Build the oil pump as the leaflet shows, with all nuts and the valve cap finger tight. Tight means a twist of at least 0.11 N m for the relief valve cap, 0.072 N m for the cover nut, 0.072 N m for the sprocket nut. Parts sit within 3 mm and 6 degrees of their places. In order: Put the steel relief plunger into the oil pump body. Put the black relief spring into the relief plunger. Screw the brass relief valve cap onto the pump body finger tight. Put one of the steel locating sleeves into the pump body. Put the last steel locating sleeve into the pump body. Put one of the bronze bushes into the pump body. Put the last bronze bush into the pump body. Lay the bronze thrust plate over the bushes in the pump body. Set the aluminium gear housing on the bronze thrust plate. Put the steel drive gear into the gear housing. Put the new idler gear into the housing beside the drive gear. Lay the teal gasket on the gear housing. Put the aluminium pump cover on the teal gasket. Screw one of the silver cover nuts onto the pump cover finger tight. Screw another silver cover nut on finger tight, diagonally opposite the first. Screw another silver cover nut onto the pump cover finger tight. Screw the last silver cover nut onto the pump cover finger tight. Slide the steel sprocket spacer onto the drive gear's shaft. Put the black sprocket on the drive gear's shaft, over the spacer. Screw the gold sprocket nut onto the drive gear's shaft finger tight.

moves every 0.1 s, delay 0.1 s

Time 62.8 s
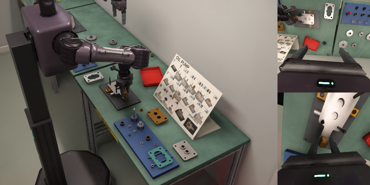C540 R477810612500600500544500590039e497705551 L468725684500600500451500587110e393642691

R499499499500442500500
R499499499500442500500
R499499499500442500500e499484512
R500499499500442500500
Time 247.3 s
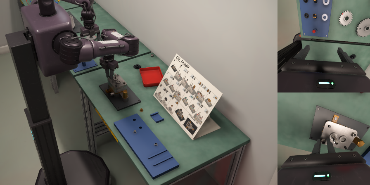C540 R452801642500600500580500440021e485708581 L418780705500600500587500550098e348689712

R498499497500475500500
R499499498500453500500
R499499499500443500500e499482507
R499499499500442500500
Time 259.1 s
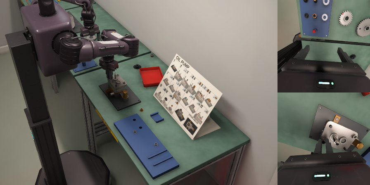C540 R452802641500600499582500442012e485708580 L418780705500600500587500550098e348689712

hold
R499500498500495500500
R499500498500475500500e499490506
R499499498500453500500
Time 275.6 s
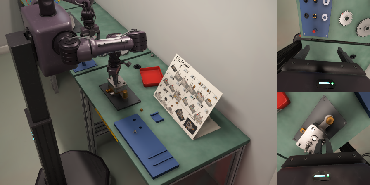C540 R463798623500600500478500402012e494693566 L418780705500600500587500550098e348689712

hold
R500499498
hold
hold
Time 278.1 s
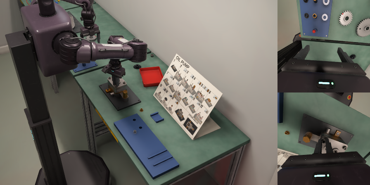C540 R463801622500600500423500564012e495704562 L418780705500600500587500550098e348689712

R499502498500559500500e499501502
R499502498500559500500e499502502
R499502498500559500500e499501502
R499502498500559500500e499503501
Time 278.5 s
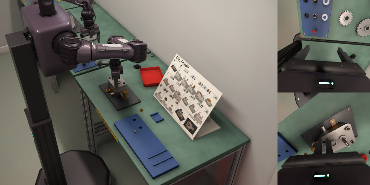C540 R463801622500600500513500599012e495704562 L418780705500600500587500550098e348689712

R499502499500559500500e499502502
R499502499500559500500e500502500
R499502499500559500500e499502502
R499502499500559500500e499502502
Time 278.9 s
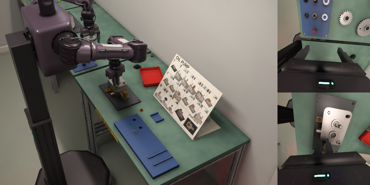C540 R463801622500600500585500552012e494704562 L418780705500600500587500550098e348689712

R499502499500559501500e500499501
R499502499500560501500e500501500
R499502499500558500500
R499502499500551500500
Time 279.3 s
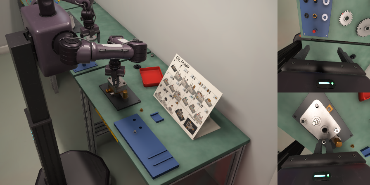C540 R463801622500600500597500476012e495704562 L418780705500600500587500550098e348689712

R499502499500542500510
R499502499500525500509
R500502499500509500500
hold
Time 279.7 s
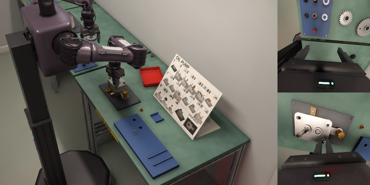C540 R463801622500600499573500432017e494709560 L418780705500600500587500550098e348689712

hold
R499499499
R499498498501496500500e501494501
R499498499501475500500e502484506
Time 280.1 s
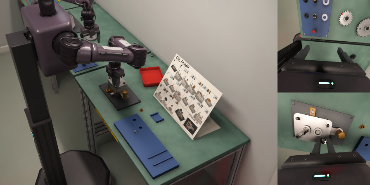C540 R463801622500600499574500433021e494709560 L418780705500600500587500550098e348689712

R500498499500453500500e502474511
R500498499500444500500
R500499499500442500500
R499500498500442500500
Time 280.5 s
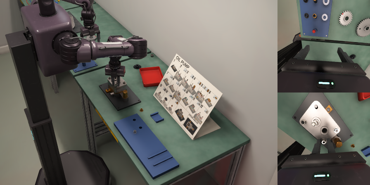C540 R463801622500600500600500507021e494699564 L418780705500600500587500550098e348689712

R500499498500442500500
R500499498500441500500
R499499499500441500500
R499499499500442500500e498482509
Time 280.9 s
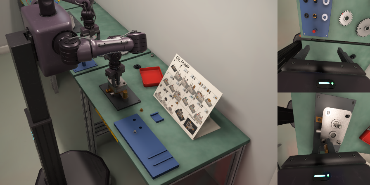C540 R463801622500600500565500576021e494695566 L418780705500600500587500550098e348689712

R500499499501442500500
R500500498500442500500e495481511
R499500498500442500500
R499499499500442500500
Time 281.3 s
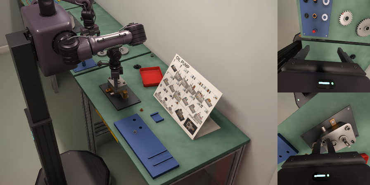C540 R463801622500600499482501598021e492687571 L418780705500600500587500550098e348689712

R500499499500442500500e492481512
R500499498500442501500
R500499498500442501500
R499499499501442500500e496492505
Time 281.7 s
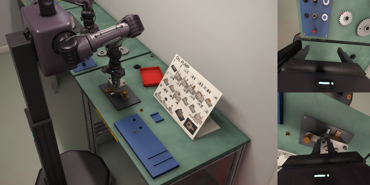C540 R463801622500600499412500547021e489679576 L418780705500600500587500550098e348689712

R499500499501442500500e499500502
R500500498500442500500e500502501
R500499498500441500500e500500500
R500499499500441500500e501501499
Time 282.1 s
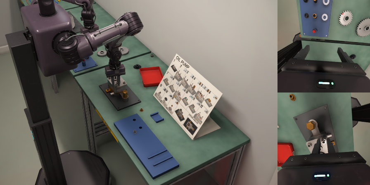C540 R463801622500600500413500450021e488677577 L418780705500600500587500550098e348689712

R500500499500443500500e500503501
R499500499500450500500e503505497
R499499498500460500479e505510494
R500499498500477500500
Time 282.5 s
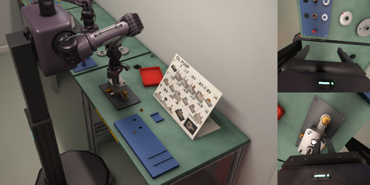C540 R463801622500600500471500404021e489679576 L418780705500600500587500550098e348689712

hold
R499500499500499500500
hold
hold
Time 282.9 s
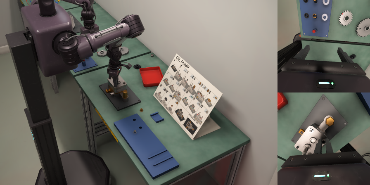C540 R463801622500600500478500402012e489679576 L418780705500600500587500550098e348689712

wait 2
R499500499500525500500e508519490
R499500499500550500500
R499500499501558501500
R499500499501559500500
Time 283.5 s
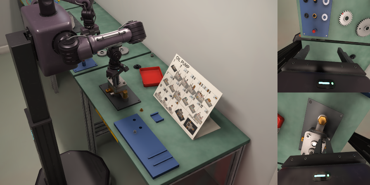C540 R463801622500600499435500424012e492685572 L418780705500600500587500550098e348689712

R499500499500559500500
R499500499500558500500
R499500499500558500500
R499500499500558500500
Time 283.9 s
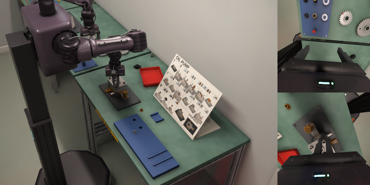C540 R463801622500600499401500514012e494696566 L418780705500600500587500550098e348689712

R500500499500559500500e501513494
R500500499500559500500
R500500499500558499500
R500500499500558499500e500512495
